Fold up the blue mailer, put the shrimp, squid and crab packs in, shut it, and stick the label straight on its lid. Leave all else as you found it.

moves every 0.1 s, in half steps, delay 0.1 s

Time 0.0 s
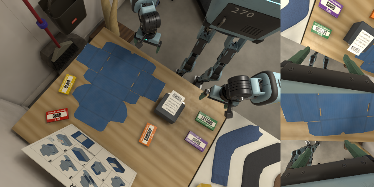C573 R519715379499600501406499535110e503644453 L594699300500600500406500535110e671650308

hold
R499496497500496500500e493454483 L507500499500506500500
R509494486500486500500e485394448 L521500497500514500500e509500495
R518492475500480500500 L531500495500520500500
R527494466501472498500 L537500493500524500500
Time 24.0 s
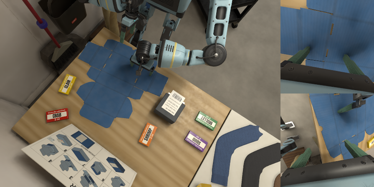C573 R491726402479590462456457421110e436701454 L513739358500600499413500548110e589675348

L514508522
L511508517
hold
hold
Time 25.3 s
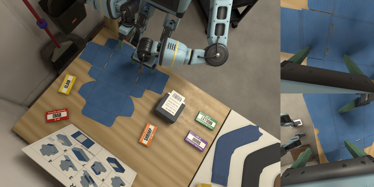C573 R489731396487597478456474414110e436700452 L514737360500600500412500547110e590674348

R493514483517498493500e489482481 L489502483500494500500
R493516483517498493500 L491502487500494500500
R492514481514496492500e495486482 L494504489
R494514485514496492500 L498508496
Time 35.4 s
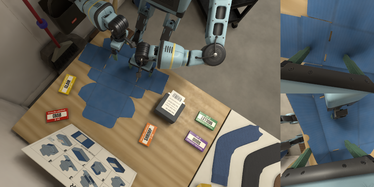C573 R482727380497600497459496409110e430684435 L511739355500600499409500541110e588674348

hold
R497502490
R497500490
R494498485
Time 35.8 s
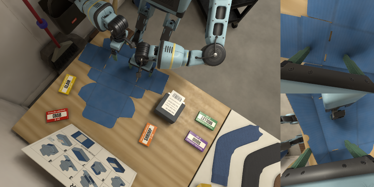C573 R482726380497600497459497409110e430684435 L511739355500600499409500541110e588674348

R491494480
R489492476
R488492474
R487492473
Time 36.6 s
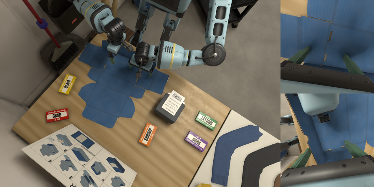C573 R479723373497600497458496409110e431681432 L511739355500600499409500541110e588674348

R489498472
R488500474
R489502476
R489504476
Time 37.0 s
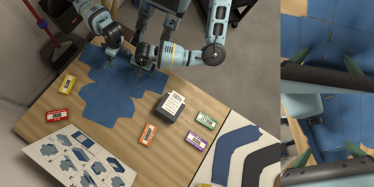C573 R477723367497600496458495409110e432680429 L511739355500600499409500541110e588674348

R492504477
R492506481
R495504487
R497504490
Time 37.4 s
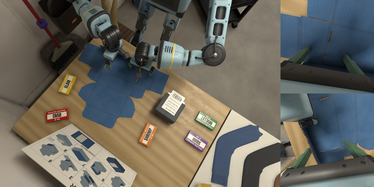C573 R475724364497600496458495409110e433679428 L511739355500600499409500541110e588674348

hold
hold
hold
R504498507
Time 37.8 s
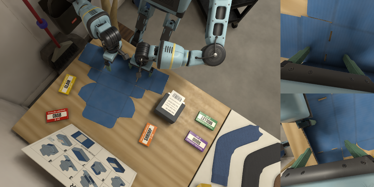C573 R475724363497600496458495409110e433679428 L511739355500600499409500541110e588674348

R510494518
R512494526
R513496527
R513500527
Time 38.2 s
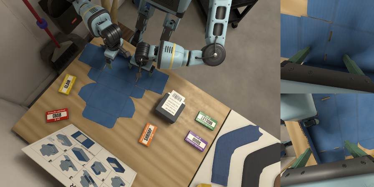C573 R477723367497600496458495409110e432680430 L511739355500600499409500541110e588674348

R512502530
R511506528
R509508525
R505504513
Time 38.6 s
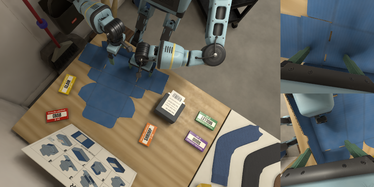C573 R480723373497600496458495409110e431682433 L511739355500600499409500541110e588674348

R502502504
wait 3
L502510504
L501504502
L498496501
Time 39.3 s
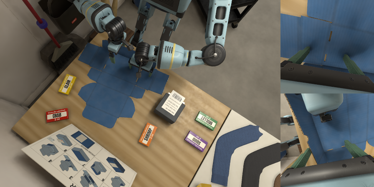C573 R480724375497600496458495409110e431682433 L511739355500600499409500541110e588674348

L496490497
L493490488500500500500
L493498479500496500500
L493502474
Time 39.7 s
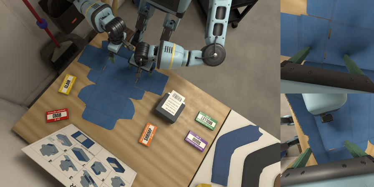C573 R480723374497600496458495409110e431682433 L510738354500600500409500542110e587674348

L493502474500496500500
L496508484
L497514495
R499502494500496500500 L500518500
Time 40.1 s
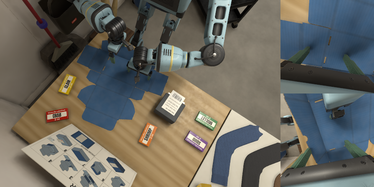C573 R480723374497600496458495409110e431682433 L509738349500600500408500539110e586673348

R496502484500492500500 L500516500
R494502476 L500516500
R489502472
R487502468
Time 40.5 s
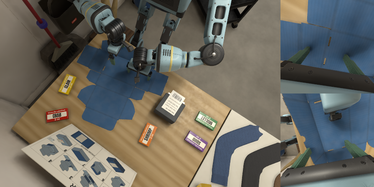C573 R479724371497600496461495408110e431681431 L509739349500600499408500540110e585674348

R486504471
R486506471
R487508473
R488510474
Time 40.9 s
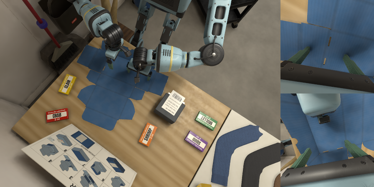C573 R477724365497600496461495408110e432680429 L509739349500600500408500540110e585674348

R489512476
R491512480
R493512483
R494512485
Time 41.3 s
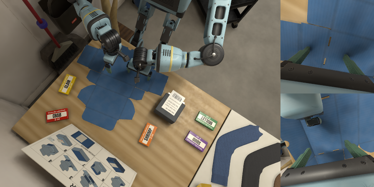C573 R475727361497600496461495408110e434679427 L509739349500600500408500540110e585674348

R493510488
R495508491
R497506495
hold
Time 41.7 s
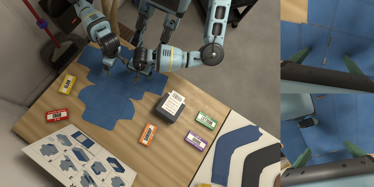C573 R474729358497600496461495408110e435679426 L509739349500600500408500540110e585674348

hold
hold
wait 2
R502494508
R507486517e489494506
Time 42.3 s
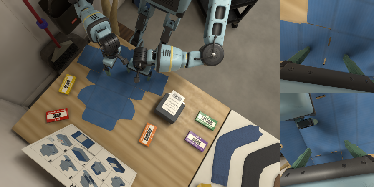C573 R474729358497600495461495408110e435679426 L509739349500600500408500540110e585674348

R508482523
R509482525
R511486528
R511488528
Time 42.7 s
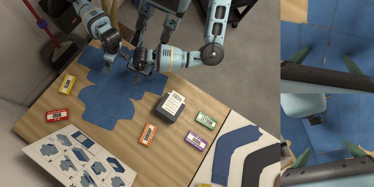C573 R476725364497600495461494408110e432679429 L509739349500600500408500540110e585674348

R511490528
R513492527
R513496527
R509498525
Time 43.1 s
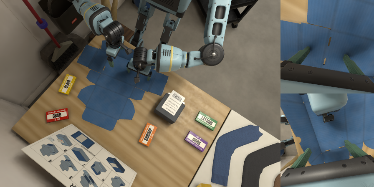C573 R478723370497600495461494408110e431680430 L509739349500600500408500540110e585674348

R506500515
hold
hold
R499500498
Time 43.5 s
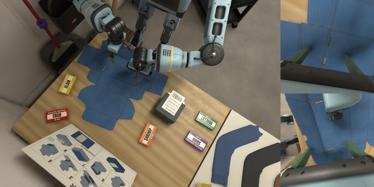C573 R480722373497600495461494408110e430681432 L509739349500600500408500540110e585674348

hold
R501500506 L500510500
R505500513 L500504500
R507500517e493498504 L500498500
R508500519e489490501 L496492497
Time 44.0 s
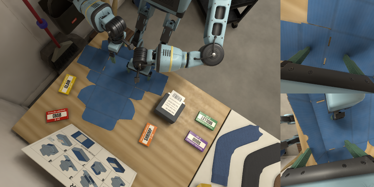C573 R481722375497600495461495408110e430681433 L509739349500600500408500540110e585674348

R508500518 L492490486
R507502517e490490503 L489494472
R504510511 L486500467
R501514502 L487502468
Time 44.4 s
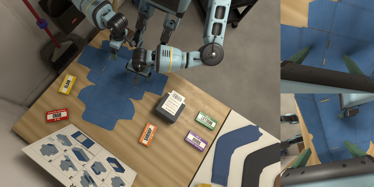C573 R482722379497600495461494408110e428680433 L507738346500600500408500540110e584673348

R500520500502498499500 L492510481
R500518500 L499514494
R500518500 L501518502
R499518498 L501516502e497500499
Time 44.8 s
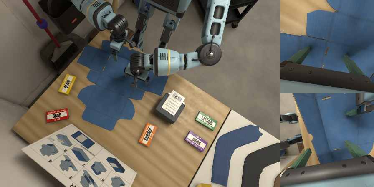C573 R482726379497600496462495408110e428680434 L505739342500600500408500540110e582673348

R495512487 L501518502
R491502475 L501518502502498499500
R488492470
R488488470
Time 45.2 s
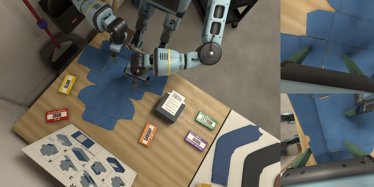C573 R481728376497600496462495408110e429680433 L505739342500600500408500540110e582672348

R485488469
R485490469
R485494469
R487496468
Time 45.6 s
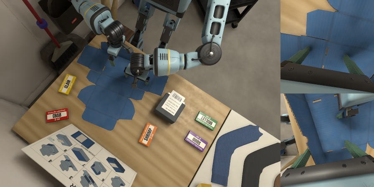C573 R479725371497600496462495408110e430678430 L505739342500600500408500540110e582672347

R488498470
R488502470
R488506470
R486510471
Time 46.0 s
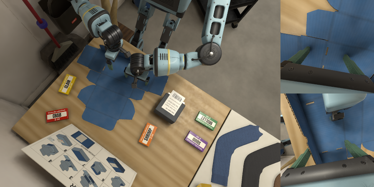C573 R476725364497600496462496408110e432676427 L505739342500600500408500540110e582672347

R487512473
R487514473
R488518474
R490520478
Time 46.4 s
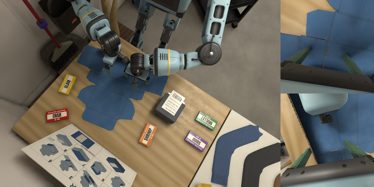C573 R474727359497600497462496408110e433675425 L505739342500600500408500540110e582672347

R492520481
R493520483
R493518488
R493518488
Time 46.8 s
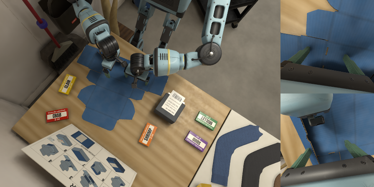C573 R473730355498600497462496408110e435676423 L505739342500600500408500540110e581672348

R494518489
R495516491
R495514491
hold
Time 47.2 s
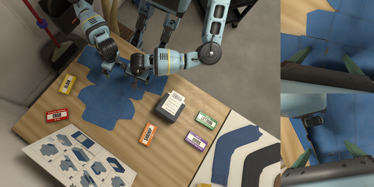C573 R472731355498600498462498407110e436676423 L505739342500600500408500540110e581672347

hold
hold
hold
hold
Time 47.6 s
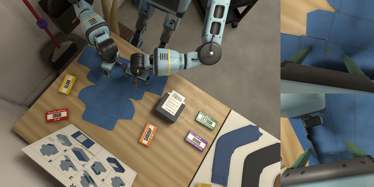C573 R472731355498600498462498407110e436676423 L505739342500600500408500540110e582672347

hold
hold
hold
hold
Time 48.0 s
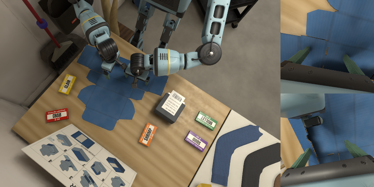C573 R472731354498600498462497407110e436676423 L505739342500600500408500540110e582672347

hold
hold
R498508496
R498506496
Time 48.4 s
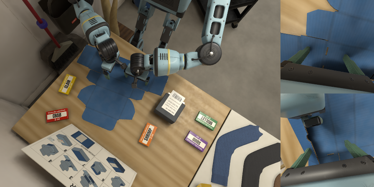C573 R472731354498600498462497407110e436676423 L505739342500600500408500540110e582672347

hold
R498506496
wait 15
R498506496
R498498501
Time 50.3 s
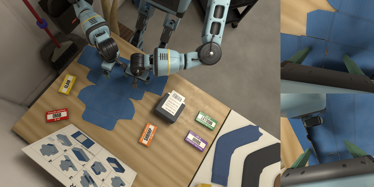C573 R472731354498600497462496408110e436676423 L505739342500600500408500540110e582672347

R501490506
R505484513
R506482519
R509482525
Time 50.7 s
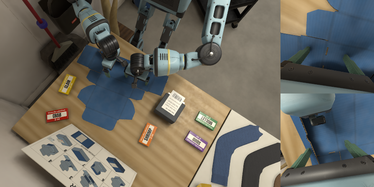C573 R473728357497600496462495408110e435676424 L505739342500600500408500540110e582672347

R512484526
R513488527
R513492527
R511496528
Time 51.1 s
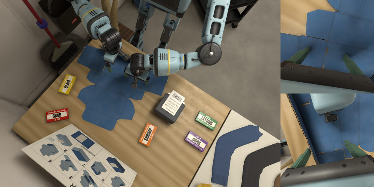C573 R476725363497600496462495408110e432676427 L505739342500600500408500540110e582672347

R512500530
R515504535e490504515
R516506537
R514506533
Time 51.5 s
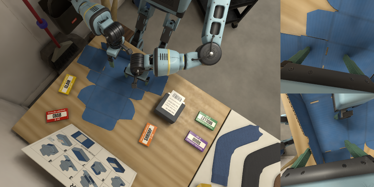C573 R479725371497600495462495408110e429678431 L505739342500600500408500540110e581672348

R511506528
R506504515
hold
R499502498
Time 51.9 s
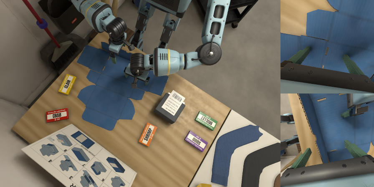C573 R481726375497600496462495408110e429679432 L505739342500600500408500539110e581672348

hold
R499500498500500500460 L501514502
R497490499500500500460 L501504502
R497480499500502500460 L501490502
R498474501502508495472 L499476503
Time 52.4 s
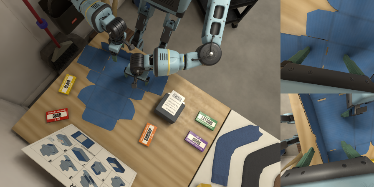C573 R480724375497600496462495408082e428679432 L506739342500600500408500539110e582672347

R497472504503514489500 L499466503
R493472504506518485500 L499466507
R492472502507522480500 L499464507500502500500
R487470501507526480500 L500464509499508498500
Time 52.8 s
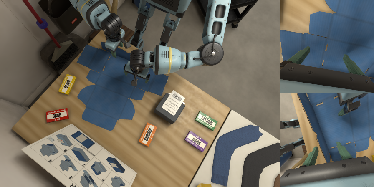C573 R479717375507600499450503414061e426678434 L505731343500600500408500540110e582669346

R482470501507526480500 L500466512499516498500
R478472501507526480500 L499466514497522499500
R473474501507526480500 L497466515497528499500
R468476499507524480500 L496470518496530497500
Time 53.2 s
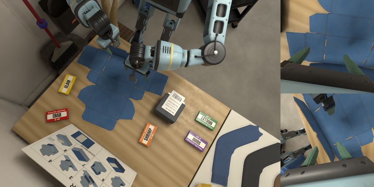C573 R474710376522598501435516426061e422678438 L505723346500600498415502553110e582665345

R465478499507524480500 L494472522496530497500
R460480497507526480500 L495472523497530499500
R455482497507526480500 L494474526499532498500
R452486496506524481500 L493478529498532496500e485482494
